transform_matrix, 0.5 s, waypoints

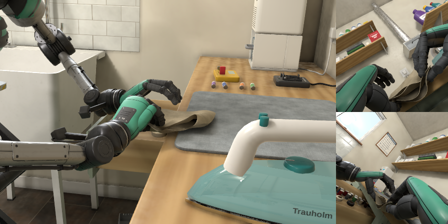R 451 61 191, 27 82 -51, 16 49 86, 0, tips 13 35 125, 17 50 125, 4 50 126, -13 48 122, -27 48 110. L 490 146 195, 88 -25 -39, -38 10 -92, 43, tips 15 -17 124, 21 -76 125, 4 -76 125, -12 -77 122, -28 -79 110. Camera 607 -720 471, -13 94 -31, 99 15 3
right matrix: -0.949 0.164 0.268 0.451 0.314 0.485 0.816 0.061 0.004 0.859 -0.512 0.191; gripper: 0.000; thumb: 0.013 0.035 0.125; index: 0.017 0.050 0.125; middle: 0.004 0.050 0.126; ring: -0.013 0.048 0.122; little: -0.027 0.048 0.110
left matrix: -0.269 -0.381 0.885 0.490 -0.963 0.104 -0.248 0.146 0.003 -0.919 -0.395 0.195; gripper: 0.043; thumb: 0.015 -0.017 0.124; index: 0.021 -0.076 0.125; middle: 0.004 -0.076 0.125; ring: -0.012 -0.077 0.122; little: -0.028 -0.079 0.110

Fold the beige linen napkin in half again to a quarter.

right matrix: -0.949 0.165 0.267 0.451 0.314 0.485 0.816 0.061 0.004 0.859 -0.512 0.190; thumb: 0.017 0.061 0.116; index: 0.019 0.037 0.120; middle: 0.004 0.043 0.123; ring: -0.012 0.047 0.121
left matrix: -0.269 -0.380 0.885 0.492 -0.963 0.103 -0.248 0.145 0.003 -0.919 -0.394 0.202; gripper: 0.044; thumb: 0.015 -0.018 0.124; middle: 0.004 -0.077 0.125; little: -0.027 -0.078 0.110
